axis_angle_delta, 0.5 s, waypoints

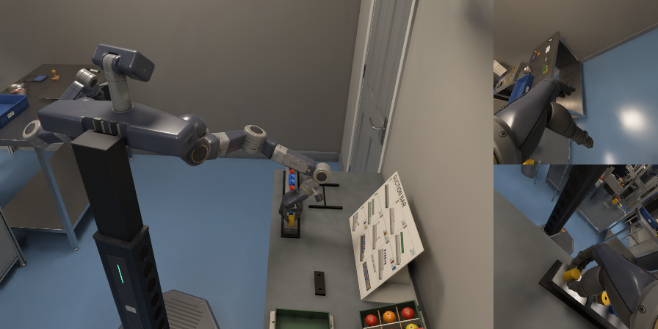R 274 -527 924, 0 -1 -100, -39 92 -1, 17, tips 15 31 125, 25 62 126, 6 62 125, -10 43 56, -22 42 51. L 426 450 1184, 0 -1 -100, -82 -57 0, 96, tips 15 12 123, 21 -106 124, 4 -106 125, -13 -107 122, -28 -104 102. Base. Camera -927 -802 2023, 77 30 -56, 35 -94 -2

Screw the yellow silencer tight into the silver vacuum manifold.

right position: 0.1 0.0 0.0; rotation: 0.01 -0.02 1.00 1.1; gripper: 2.3; thumb: 0.0 -0.4 0.0; index: 0.0 0.4 0.0; middle: 0.0 0.4 0.1; ring: 0.0 0.0 0.0; little: 0.0 0.0 0.0
left position: 0.0 0.0 0.0
